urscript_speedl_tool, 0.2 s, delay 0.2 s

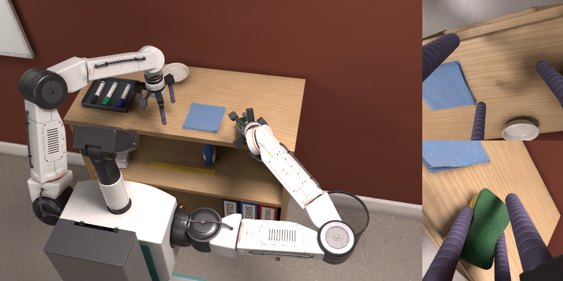R 54 1294 1202, -16 55 82, -11 -83 54, 53. L -264 1265 1261, 0 100 0, -97 0 23, 116. Camera 1731, -4 75 66, 100 6 0

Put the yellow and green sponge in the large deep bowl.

speedl(in_tool([0.001, 0.002, -0.003, 0.00, 0.00, 0.00]), a=5) # right
rq_move(140) # right
speedl(in_tool([0.000, 0.000, 0.000, 0.00, 0.00, 0.00]), a=5) # left
rq_move(0) # left
